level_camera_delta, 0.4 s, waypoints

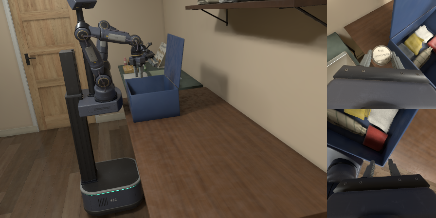R -193 409 1841, 0 100 0, 68 0 -73, 40. L -102 446 2395, 59 72 -37, -53 0 -85, 53. Base. Camera 711, -3 33 94, 100 8 0

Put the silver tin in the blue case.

R500500500 L474498347500550501492
